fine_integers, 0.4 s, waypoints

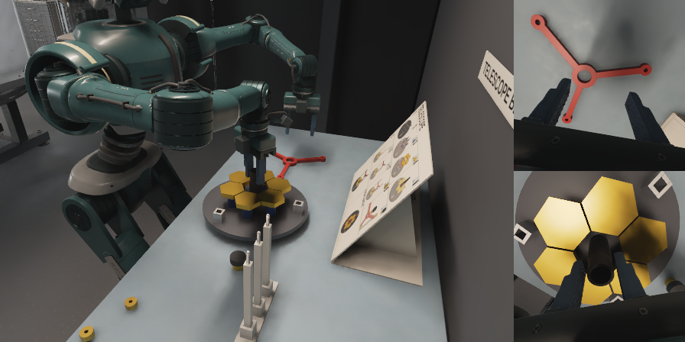R 361 -13 918, 2 -1 -100, 82 -57 3, 37. L 398 319 911, 0 0 -100, 98 18 0, 69. Base. Camera 622 -753 1382, -28 82 -50, 94 33 1
36121,-1283,91817,27654,14476,253,3708,39752,31932,91124,-20109,-24127,78,6902,0,0,0

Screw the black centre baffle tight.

36135,-1289,91802,24225,19648,111,3707,39750,31925,91100,-20108,-24128,78,6902,-1,12,0
